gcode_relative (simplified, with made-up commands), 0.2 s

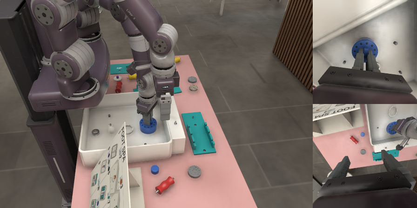R 324 -306 1113, 1 0 -100, 0 100 0, 94. L 294 -101 846, 0 0 -100, -56 -83 0, 13. Base. Camera 230 -895 1637, 9 75 -66, 99 -13 0

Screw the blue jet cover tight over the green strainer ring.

T2 G91 G1 X0.0 Y0.0 Z1.0 A0.0 B0.0 C0.0 S52.8
